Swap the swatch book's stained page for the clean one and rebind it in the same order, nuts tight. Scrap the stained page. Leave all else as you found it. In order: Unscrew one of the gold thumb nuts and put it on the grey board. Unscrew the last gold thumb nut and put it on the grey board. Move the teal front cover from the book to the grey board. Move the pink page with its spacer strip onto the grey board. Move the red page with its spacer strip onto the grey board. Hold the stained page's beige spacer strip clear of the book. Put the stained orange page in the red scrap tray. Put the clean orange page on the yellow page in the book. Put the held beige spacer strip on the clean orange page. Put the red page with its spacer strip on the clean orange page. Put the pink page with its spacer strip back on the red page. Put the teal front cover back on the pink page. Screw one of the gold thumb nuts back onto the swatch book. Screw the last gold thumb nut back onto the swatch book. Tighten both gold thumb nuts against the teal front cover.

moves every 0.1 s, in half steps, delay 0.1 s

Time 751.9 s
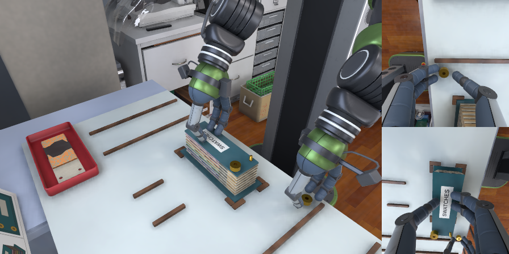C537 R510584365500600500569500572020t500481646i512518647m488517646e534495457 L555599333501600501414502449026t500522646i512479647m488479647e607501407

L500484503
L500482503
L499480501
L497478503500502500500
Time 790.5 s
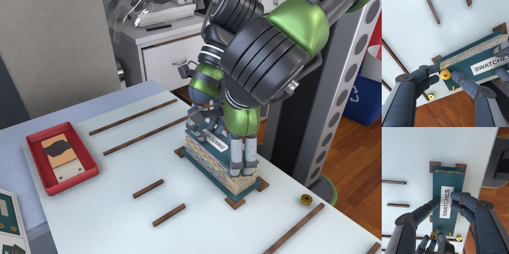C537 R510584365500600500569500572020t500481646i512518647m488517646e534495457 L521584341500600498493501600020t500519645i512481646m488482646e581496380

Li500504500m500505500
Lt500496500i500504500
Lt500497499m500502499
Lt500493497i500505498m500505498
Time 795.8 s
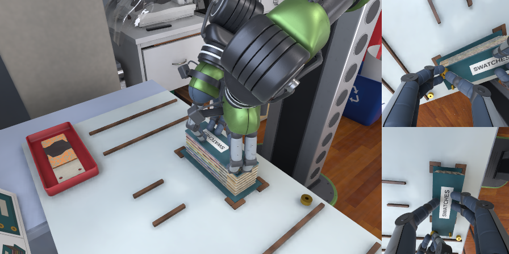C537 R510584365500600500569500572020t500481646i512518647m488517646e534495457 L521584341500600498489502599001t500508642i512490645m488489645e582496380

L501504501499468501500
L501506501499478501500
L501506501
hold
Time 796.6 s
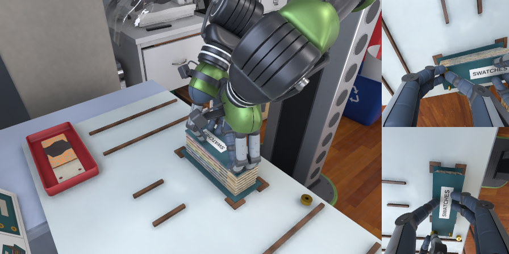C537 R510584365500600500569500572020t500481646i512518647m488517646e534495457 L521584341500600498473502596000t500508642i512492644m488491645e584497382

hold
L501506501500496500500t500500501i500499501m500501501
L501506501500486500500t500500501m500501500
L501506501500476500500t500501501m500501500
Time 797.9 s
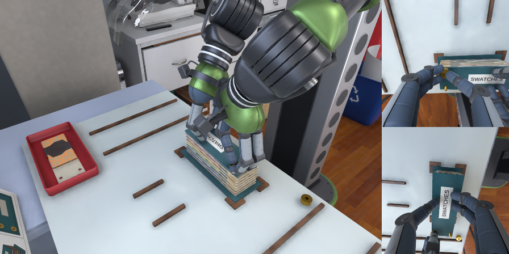C537 R510584365500600500569500572020t500481646i512518647m488517646e534495457 L521584341500600499453501588004t500510643i512489646m488487646e587498384

hold
Lt500501501i500502499m500502499
Lt500499500m500503499
Lt500497499m500504499
L501500501t500495498i500502499m500504499
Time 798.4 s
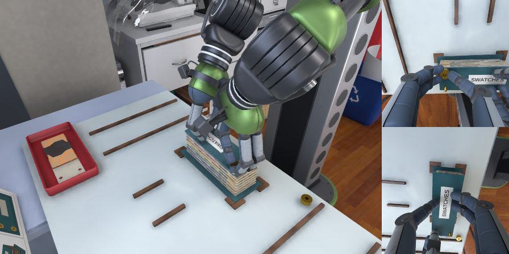C537 R510584365500600500569500572020t500481646i512518647m488517646e534495457 L521584341500600499453501588007t500513645i512489646m488488646e587498384

Lt500495499
Lt500496499i500501500m500502500
hold
Lt500498500i500500501m500501500
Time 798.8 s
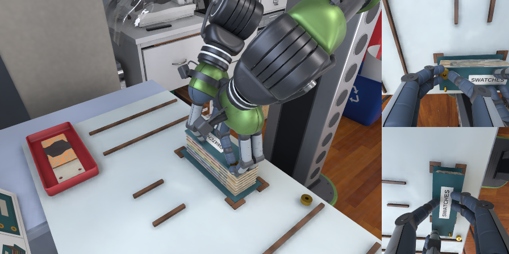C537 R510584365500600500569500572020t500481646i512518647m488517646e534495457 L521584341500600499453501588005t500512645i512490645m488490646e587498384

hold
Lt500499500i500499500m500499500
Li500499500
hold
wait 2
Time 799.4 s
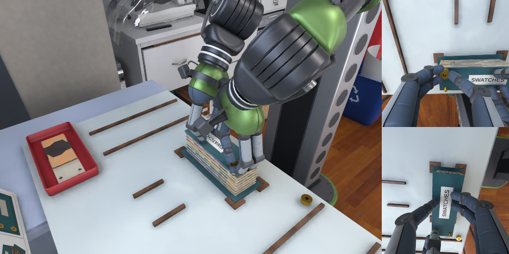C537 R510584365500600500569500572020t500481646i512518647m488517646e534495457 L521585341500600499453501588007t500513646i512489646m488489646e587498384

hold
hold
Lt500499499m500499500
Lm500501500
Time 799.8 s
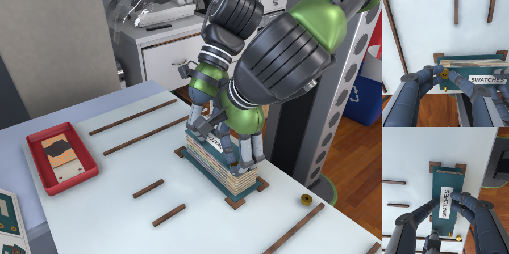C537 R510584365500600500569500572020t500481646i512518647m488517646e534495457 L521584341500600499453501588008t500513646i512488646m488488646e587498384

hold
Lm500501500
Lt500496499i500501499m500502499
Lt500495499i500502499m500503499
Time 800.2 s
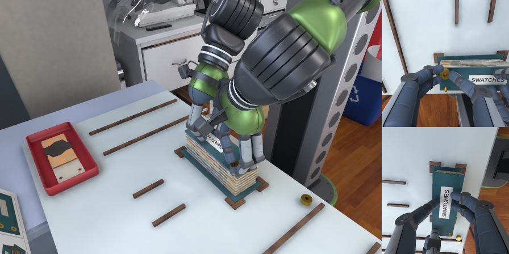C537 R510584365500600500569500572020t500481646i512518647m488517646e534495457 L521585341500600498453502588009t500514645i512488646m488488646e587498384

Lt500495499
hold
Lt500499499i500499500m500499500
Lt500502500i500497501m500497500
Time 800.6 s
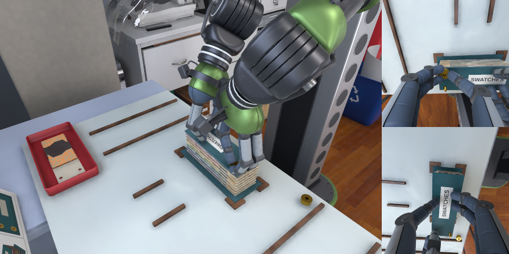C537 R510584365500600500569500572020t500481646i512518647m488517646e534495457 L521584341500600498453502588006t500512645i512489645m488489646e587498384

Lt500504501i500495501m500495501
Lt500504501
hold
Lm500499500
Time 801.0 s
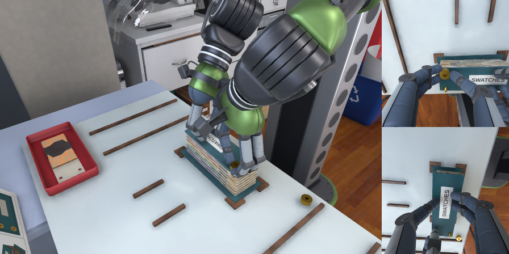C537 R510584365500600500569500572020t500481646i512518647m488517646e534495457 L521585341500600499453501588015t500517646i512485646m488485647e587498384

hold
L500500503t500499500
hold
hold
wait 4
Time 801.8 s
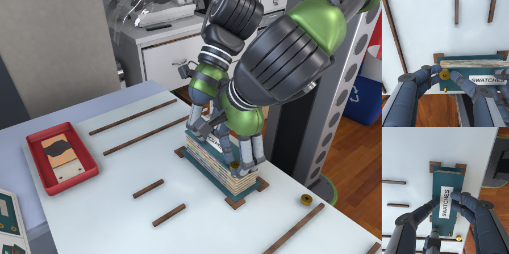C537 R510584365500600500569500572020t500481646i512518647m488517646e534495457 L521585341500600499453501588015t500517646i512484647m488485647e587498384

L501500501
L501498501
hold
hold
hold
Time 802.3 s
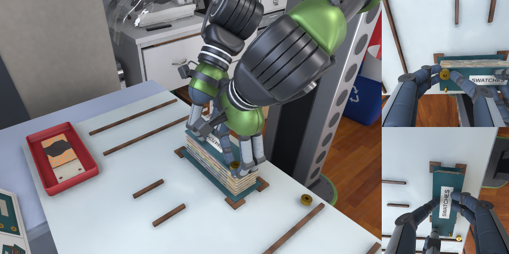C537 R510584365500600500569500572020t500481646i512518647m488517646e534495457 L521585341500600499453502588015t500517646i512484647m488484647e587498384

hold
hold
hold
hold
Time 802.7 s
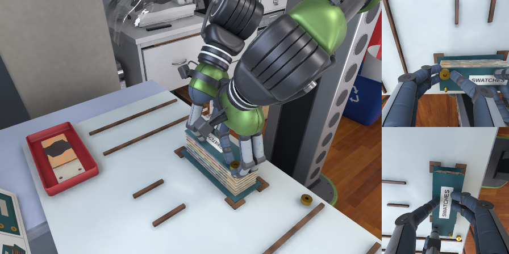C537 R510584365500600500569500572020t500481646i512518647m488517646e534495457 L521585341500600499453502588015t500517646i512484647m488484647e587498384

hold
hold
hold
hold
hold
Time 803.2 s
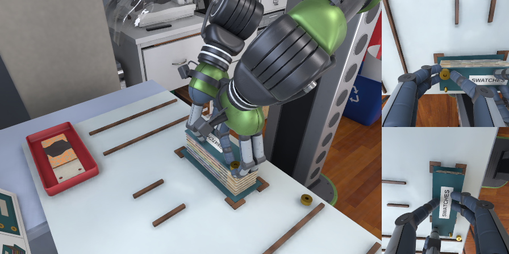C537 R510584365500600500569500572020t500481646i512518647m488517646e534495457 L521585341500600499453501588015t500517646i512484647m488484647e587498384

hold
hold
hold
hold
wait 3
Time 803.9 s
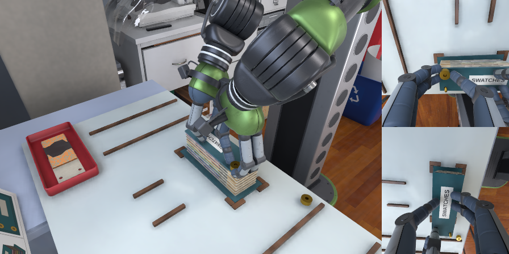C537 R510584365500600500569500572020t500481646i512518647m488517646e534495457 L521585341500600499453501588015t500517646i512484647m488484647e587498384

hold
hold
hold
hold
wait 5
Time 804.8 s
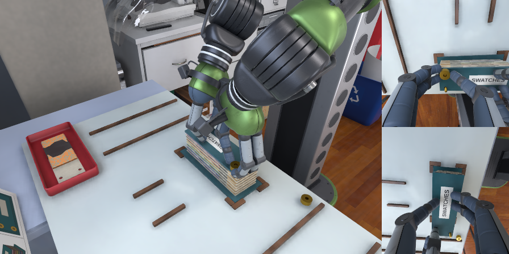C537 R510584365500600500569500572020t500481646i512518647m488517646e534495457 L521585341500600499453501588015t500517646i512484647m488484647e587498384

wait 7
Lt500495500i500504500m500504500
Lt500494500i500505500m500505500
Lt500494500i500505500m500505500
Lt500500499i500505500m500506500
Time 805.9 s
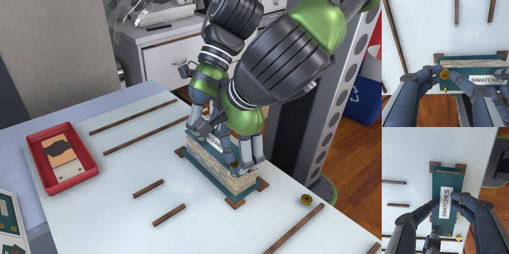C537 R510584365500600500569500572020t500481646i512518647m488517646e534495457 L521585341500600499453501588009t500514646i512487647m488487647e587498384

Li500505500m500506500
Li500505500m500506500
Li500506500m500502500
Lt500496499i500502499m500503498
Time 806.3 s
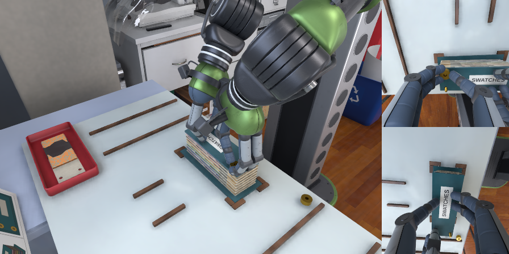C537 R510584365500600500569500572020t500481646i512518647m488517646e534495457 L521585341500600499453502588006t500515646i512492647m488492648e587498384

Lt500493498i500503498m500505497
Lt500492497i500503497m500506497
Lt500493498i500504498
Lt500492497i500505498m500507497
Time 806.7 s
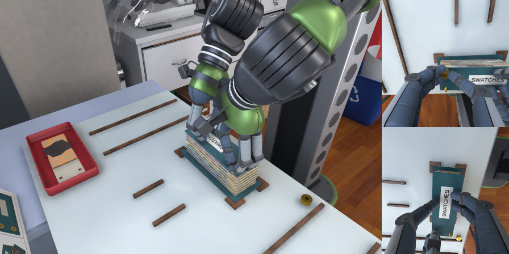C537 R510584365500600500569500572020t500481646i512518647m488517646e534495457 L521584341500600499453501588003t500513645i512493646m488492647e587498384

Lt500493498
Lm500507498
Lm500507498
Lt500492497m500508497
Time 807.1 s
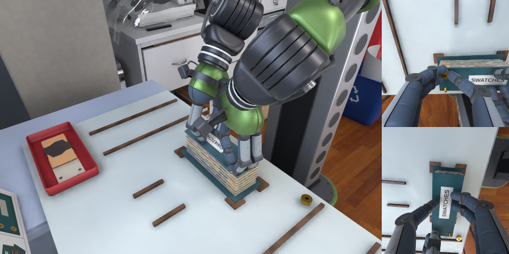C537 R510584365500600500569500572020t500481646i512518647m488517646e534495457 L521585341501600499453502588001t500512645i512495646m488493646e587498384

Lt500494498m500506498
L501500501m500506497
hold
Lt500493497m500507497
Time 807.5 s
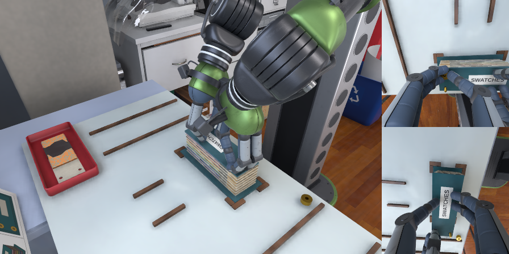C537 R510584365500600500569500572020t500481646i512518647m488517646e534495457 L521585341500600499453501588000t500512645i512497644m488493647e587498384

Lt500491496i500502499m500508496
Lm500510496
hold
hold
hold
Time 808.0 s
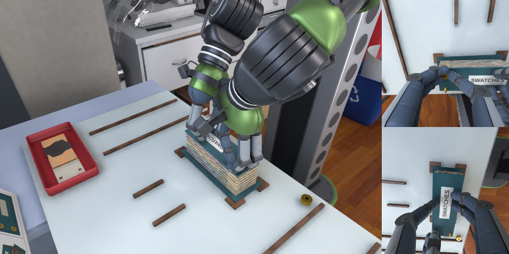C537 R510584365500600500569500572020t500481646i512518647m488517646e534495457 L521585341500600498453502588000t500512644i512498644m488492647e587498384

hold
L503500500499500499500
hold
hold
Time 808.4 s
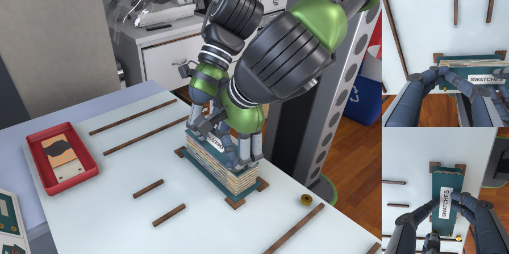C537 R510584365500600500569500572020t500481646i512518647m488517646e534495457 L521584342500600499453501588000t500507642i512499644m488492647e587498384

Lt500496499
hold
hold
hold
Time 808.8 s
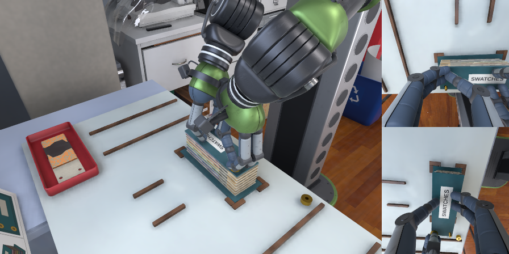C537 R510584365500600500569500572020t500481646i512518647m488517646e534495457 L521584341500600498453502588000t500507642i512500643m488496645e587498384

hold
L499506499i500499501
Lt500497499
hold
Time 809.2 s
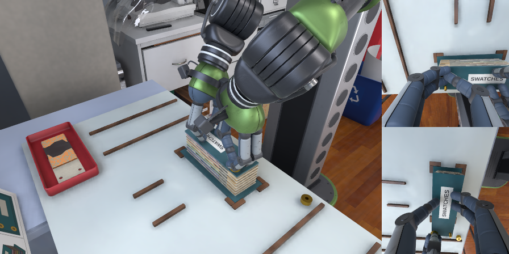C537 R510584365500600500569500572020t500481646i512518647m488517646e534495457 L521584341500600499453501588000t500505642i512501642m488500643e587498384

Lt500497499i500499501
hold
hold
L500506500499474499500t500497499m500501500
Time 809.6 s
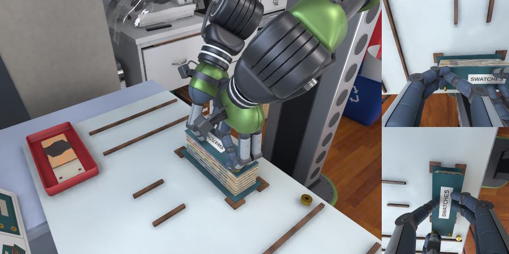C537 R510584365500600500569500572020t500481646i512518647m488517646e534495457 L521584341500600499453501588000t500505642i512500643m488501643e587498384

L500506500499454499500i500501500
L500506500497456500500
Lt500497499m500501500
L503506500497492500500
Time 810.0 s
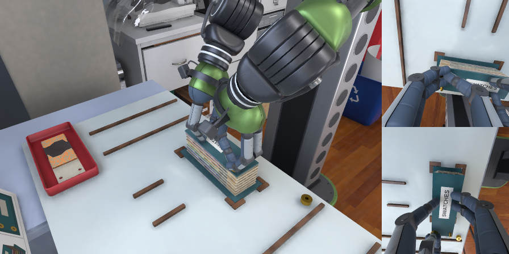C537 R510584365500600500569500572020t500481646i512518647m488517646e534495457 L521584341501600499436501576000t500505642i512500644m488502643e589499386

Lt500496499
hold
hold
Li500501500
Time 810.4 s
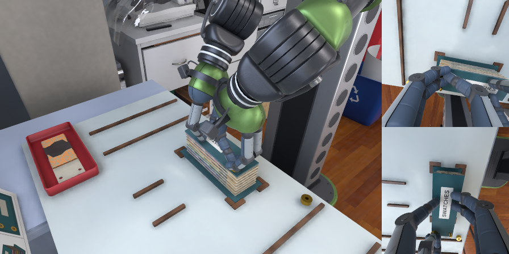C537 R510584365500600500569500572020t500481646i512518647m488517646e534495457 L520584341501600499434501575000t500504642i512501643m488503643e589499386

hold
L503506500499496499500
L503506500499476499500t500496499m500500501
L503506500499452499500
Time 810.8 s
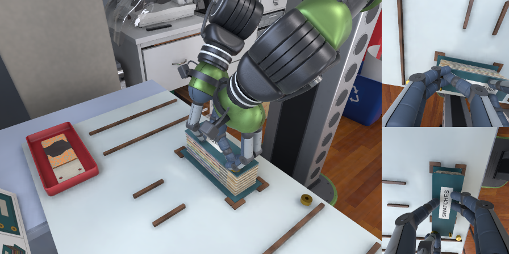C537 R510584365500600500569500572020t500481646i512518647m488517646e534495457 L520584341501600499433501574000t500505642i512502644m488503643e589499386

L504506501497434500500
L506510500497426500500t500495498i500501499
L506508500499426501500m500499501
L506508500500426500500
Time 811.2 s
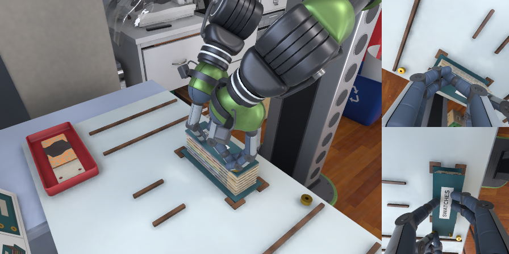C537 R510584365500600500569500572020t500481646i512518647m488517646e534495457 L520584341502600499410502543000t500504642i512503643m488505642e593500390

L507508502499426499500
L506508503499426499500
L507506504499426501500i500499501m500498501
L507508504500430500500
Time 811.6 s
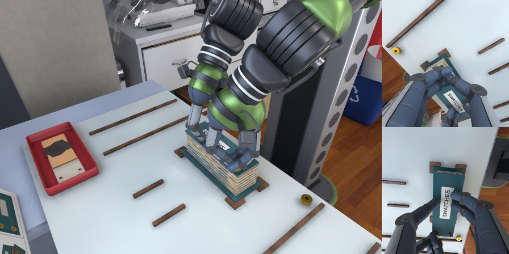C537 R510584365500600500569500572020t500481646i512518647m488517646e534495457 L520584340502600500400502499000t500502642i512504642m488507642e597501395

L507506504500452500500m500497502
L507506504500476500500
Lm500498501
hold
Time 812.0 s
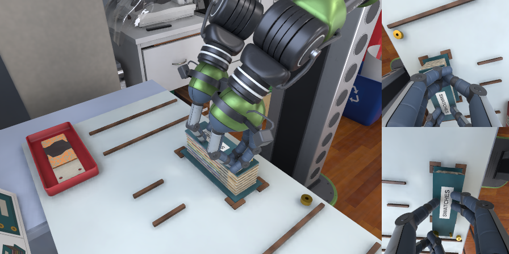C537 R510584365500600500569500572020t500481646i512518647m488517646e534495457 L520584340501600500404501473000t500502641i512504643m488507642e600501397

hold
hold
Lt500497499
hold
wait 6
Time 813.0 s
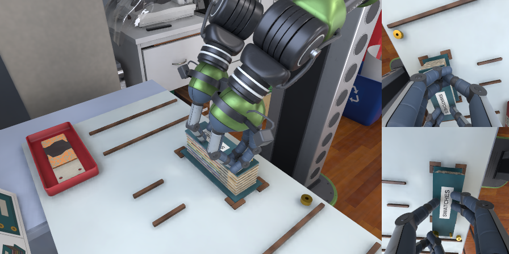C537 R510584365500600500569500572020t500481646i512518647m488517646e534495457 L520584340501600500404501473000t500502642i512503643m488507642e600501397

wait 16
L510504507t500498500m500497502
L511502509t500505501i500491502m500488503
Lt500516503i500480503m500477504
L513502510t500520504i500475504m500473505
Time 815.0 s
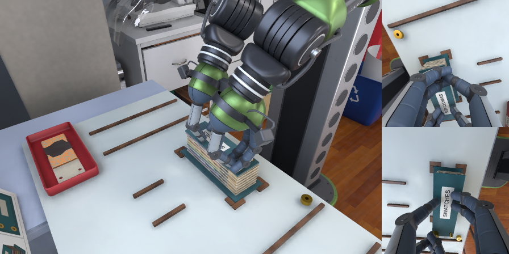C537 R510584365500600500569500572020t500481646i512518647m488517646e534495457 L520584340501600500404501473000t500503641i512503642m488506641e600501398

Lt500518504i500474505m500472506
Li500479503m500476505
Li500491501m500478505
L503506506i500499500m500477506
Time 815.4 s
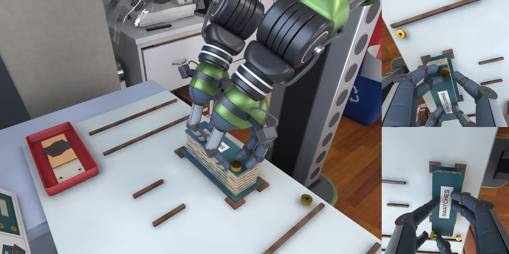C537 R510584365500600500569500572020t500481646i512518647m488517646e534495457 L521583341501600500404501473023t500523646i512476647m488488642e601501398

Li500503500m500490503
Lm500503500
Lm500506499
hold
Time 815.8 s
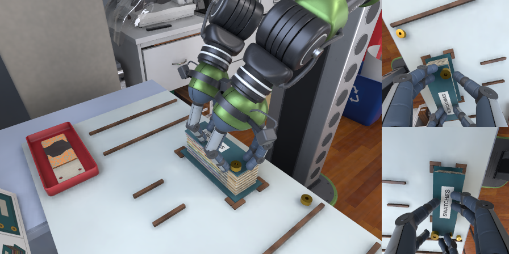C537 R510584365500600500569500572020t500481646i512518647m488517646e534495457 L522584341502600500404502473030t500523646i512478647m488474647e601501398

hold
hold
hold
L501500501499536499500
L501498501499574499500
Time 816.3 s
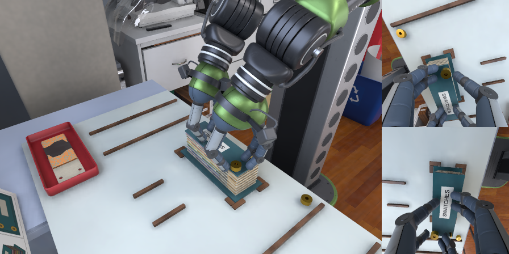C537 R510584365500600500569500572020t500481646i512518647m488517646e534495457 L522584341502600500404502473028t500523646i512478647m488477647e601501398

L499498501500602500500
L499496501501612501500
L497496500501616501500
L499496501501616501500
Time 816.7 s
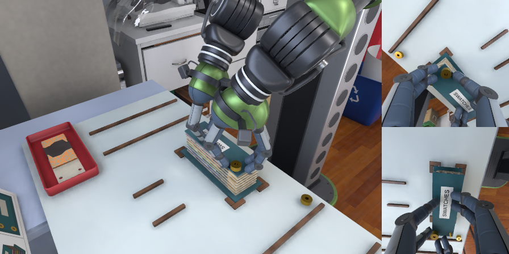C537 R510584365500600500569500572020t500481646i512518647m488517646e534495457 L522584341503600499403503525028t500523646i512478647m488477647e597501394

L499498501501616501500
L499498501501616499500
L499498501501616499500
L499496501501610499500
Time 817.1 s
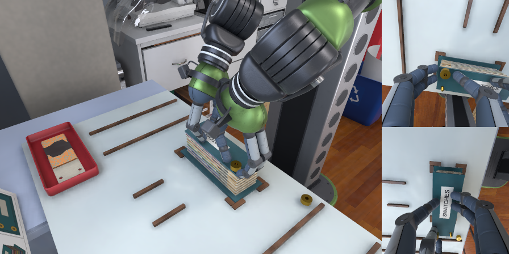C537 R510584365500600500569500572020t500481646i512518647m488517646e534495457 L521584341500600498443502582028t500523646i512478647m488477647e589499386

L500498503501578499500
L500498503501542499500
L501498504
hold
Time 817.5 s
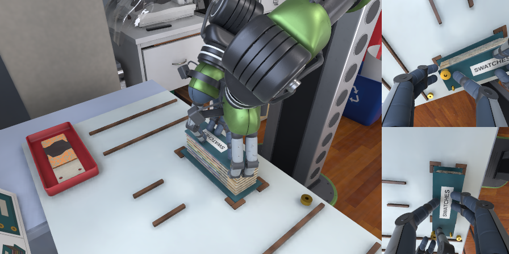C537 R510584365500600500569500572020t500481646i512518647m488517646e534495457 L521584341499600498492502600028t500523646i512478647m488477647e582497380

hold
hold
hold
hold
hold
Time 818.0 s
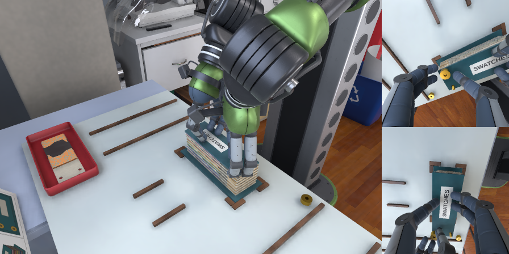C537 R510584365500600500569500572020t500481646i512518647m488517646e534495457 L521584341500600499493501600028t500523646i512478647m488477647e581496380

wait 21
Lt500499500i500501500
Lt500495500i500505500m500505500
L503498503
L503500503t500495500i500505500m500505500
